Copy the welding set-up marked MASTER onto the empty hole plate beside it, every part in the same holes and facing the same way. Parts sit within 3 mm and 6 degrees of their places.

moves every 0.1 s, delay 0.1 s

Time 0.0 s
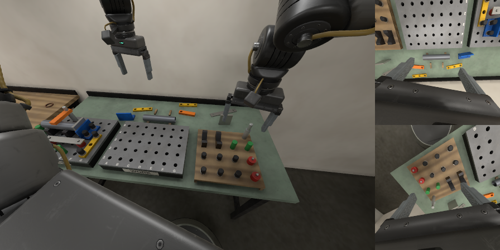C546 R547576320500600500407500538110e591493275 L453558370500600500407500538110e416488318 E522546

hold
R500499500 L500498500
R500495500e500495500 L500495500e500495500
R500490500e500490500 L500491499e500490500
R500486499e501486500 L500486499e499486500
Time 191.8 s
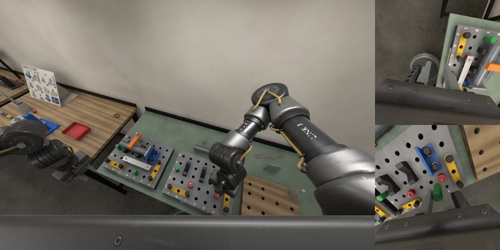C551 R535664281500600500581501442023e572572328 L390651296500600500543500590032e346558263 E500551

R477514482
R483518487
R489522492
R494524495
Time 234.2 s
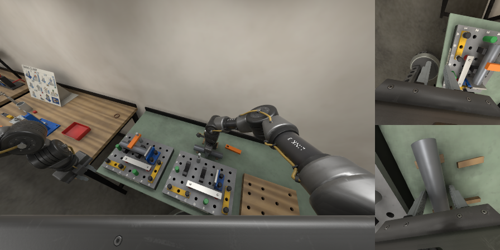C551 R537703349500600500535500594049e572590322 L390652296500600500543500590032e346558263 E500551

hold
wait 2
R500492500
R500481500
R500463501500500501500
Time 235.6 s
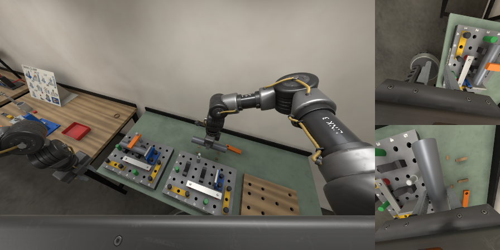C551 R531662339499600500536500593042e583562327 L390652296500600500543500590032e346558263 E500551

R470497449e472504503
R473504454e470508502
R479509464e473512500
R486515475
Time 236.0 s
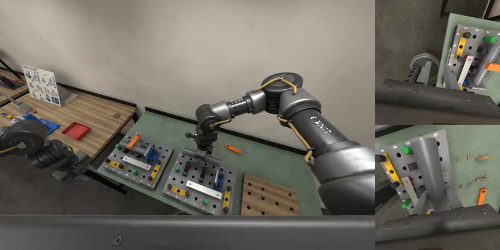C551 R519661318500600500536500593042e572564329 L390651296500600500543500590032e346558263 E500551

R491520482
R495524490
R498525496
R500521499
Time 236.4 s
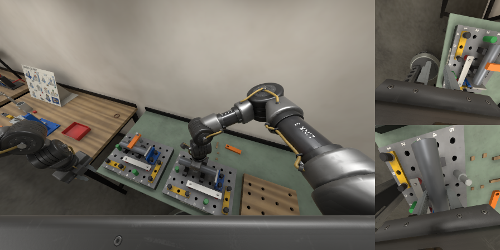C551 R514670310500600500535500593042e566573327 L390652296500600500543500590032e346558263 E500551

R500515500
R500507500
hold
hold
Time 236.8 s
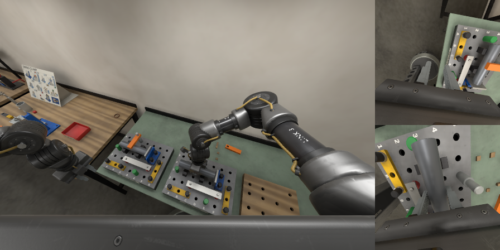C551 R514677310500600500535500594042e565579326 L390652296500600500543500590032e346558263 E500551

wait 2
R501499499
R502500498
R503501498
R503501498
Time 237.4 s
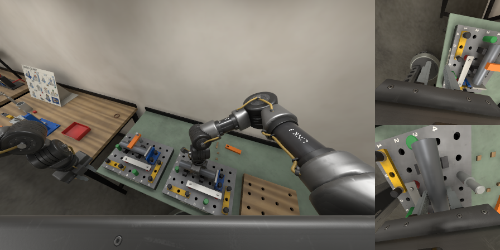C551 R515678310500600500535500594042e566579326 L390652296500600500543500590032e346558263 E500551

R502501498500500499500
R501503499
R500504500
R500504500
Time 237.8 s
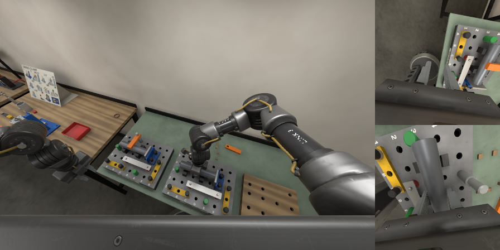C551 R515680309501600500535500594042e566580326 L390652296500600500543500590032e346558263 E500551

R500504499
R500504499
R500503499
R501503500
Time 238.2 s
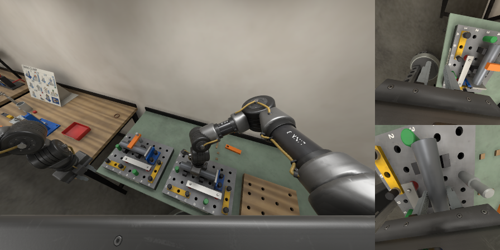C551 R515682309500600500535500594042e565582325 L390652296500600500543500590032e346558263 E500551

R501503500
R501503500
R501502499
R501502499
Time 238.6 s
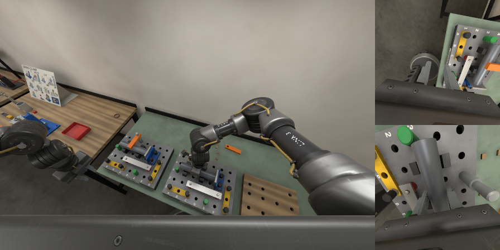C551 R516684309501600500535500594042e565583325 L390652296500600500543500590032e346558263 E500551

R501502499
hold
hold
R500498500500500500500
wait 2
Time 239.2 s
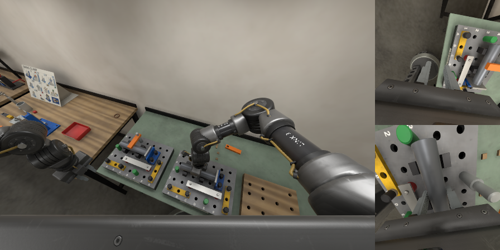C551 R516685309500600500535500594042e566584324 L390652296500600500543500590032e346558263 E500551

hold
R500500499500500500514
R500502499500500500511
hold
R501502500500501500500
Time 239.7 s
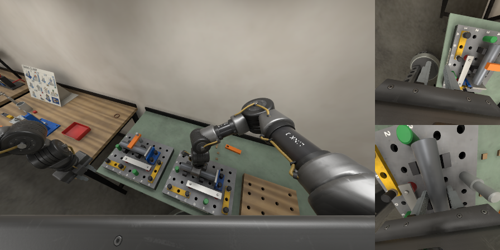C551 R516685309500600500535500594053e566584325 L390652296500600500543500590032e346558263 E500551

hold
hold
R500497500
R500490500
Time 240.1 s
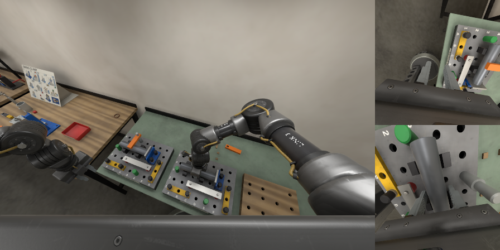C551 R516685309500600500536500593053e566585324 L390652296500600500543500590032e346558263 E500551

R501482500
R502474501
R508470505500500500497
R518476513500500500507
